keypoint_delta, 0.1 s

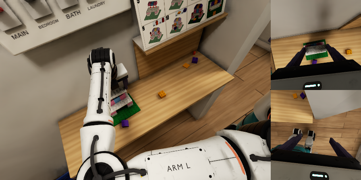R 520 370 462, 0 100 0, 92 0 39, 128. L -161 520 363, -11 97 22, 88 -1 47, 95. Base. Camera 652, -11 82 57, 99 13 0

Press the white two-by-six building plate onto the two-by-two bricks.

R500500500 L492506501483501500505499501 B500500500
